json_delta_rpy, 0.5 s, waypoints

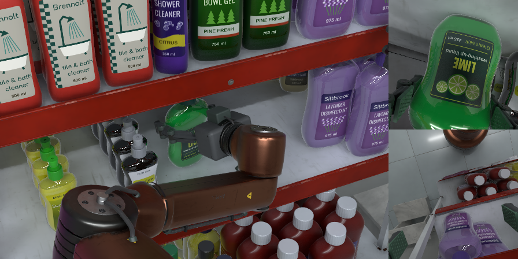R 536 -288 289, 0 0 -100, 0 100 0, 138. L 779 81 104, 93 18 -33, -19 98 0, 95. Camera -157 447 858, 73 -30 -61, -39 -92 -1

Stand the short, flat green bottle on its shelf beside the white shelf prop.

{"right": {"position": {"x": -1.1, "y": -0.1, "z": 0.5}, "rotation": {"roll": 0.0, "pitch": -0.1, "yaw": 0.0}}, "left": {"position": {"x": -5.8, "y": -0.6, "z": 8.2}, "rotation": {"roll": 0.0, "pitch": -0.1, "yaw": 0.0}, "grip": 0.52}}
